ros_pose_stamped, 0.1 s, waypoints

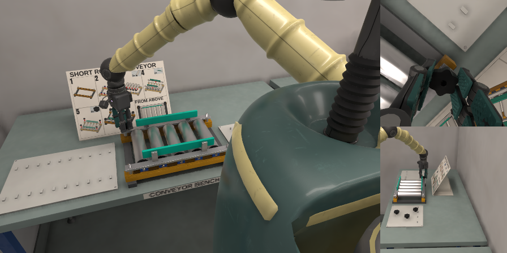R 739 287 95, 0 0 -100, 93 37 0, 36. Base. Camera -157 282 659, 79 -24 -56, -31 -95 -2
pose: {position: {x: 0.7388, y: 0.2871, z: 0.0954}, orientation: {x: -0.561, y: -0.828, z: -0.001, w: 0.000}}
gripper: {position: 0.0357}
base: {forward: 0.0000, left: 0.0000, turn_left: 0.000}

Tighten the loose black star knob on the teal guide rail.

pose: {position: {x: 0.7394, y: 0.2862, z: 0.0961}, orientation: {x: -0.639, y: -0.770, z: 0.000, w: 0.000}}
gripper: {position: 0.0003}
base: {forward: 0.0001, left: 0.0000, turn_left: 0.000}
